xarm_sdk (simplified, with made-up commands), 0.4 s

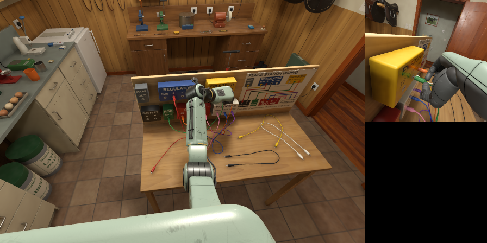R 344 740 258, 30 42 -86, 94 0 33, 0, tips 22 42 129, 25 68 130, 8 52 89, -14 48 79. Base. Head 83 48. Camera 39 79 847, 8 66 -74, 99 -12 0
arm.set_servo_cartesian([344.0, 740.0, 258.4, 158.9, -23.3, 99.0])
arm.set_gripper_position(0)
arm.move_thumb(22.4, 42.1, 128.5)
arm.move_index(24.6, 67.7, 130.4)
arm.move_middle(8.3, 51.9, 88.9)
arm.move_ring(-13.5, 48.3, 79.5)
base.move(0.0, 0.0, 0.0)
head.move(83.2, 48.0)

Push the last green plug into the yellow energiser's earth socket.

arm.set_servo_cartesian([344.1, 740.1, 258.3, 158.9, -23.3, 99.0])
arm.set_gripper_position(4)
arm.move_thumb(22.3, 48.2, 126.2)
arm.move_index(25.0, 61.5, 128.2)
arm.move_middle(8.3, 51.9, 87.0)
arm.move_ring(-13.5, 48.3, 77.5)
